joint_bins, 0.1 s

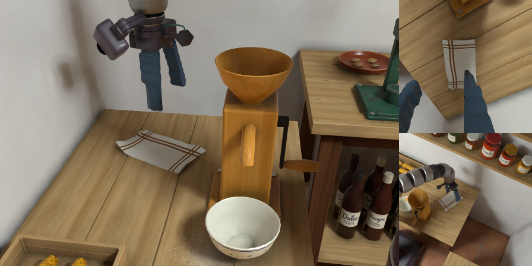R joints 27 23 2 10 -1 24 -12, 619 -326 968, 0 0 -100, 30 95 0, 100. Torso joints 310. Camera 395 496 1413, 13 -84 -53, -99 -14 -1

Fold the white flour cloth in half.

done
